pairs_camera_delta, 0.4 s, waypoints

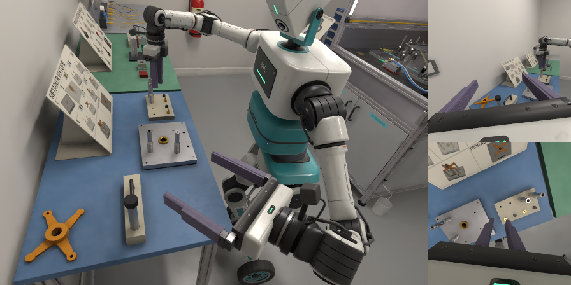R -238 -250 1075, -11 76 64, 25 -60 76, 34. L -34 66 486, -81 -39 43, 58 -49 65, 128. Base. Camera 709, 11 -76 -64

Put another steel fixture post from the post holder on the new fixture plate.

R: position x=-42 y=-52 z=+73 rotation rx=+2.5 ry=-15.9 rz=-13.0 | L: position x=+0 y=+0 z=+0 rotation rx=+0.0 ry=-0.1 rz=-0.1 | base forward=+0 left=+0 turn_left=+0.0
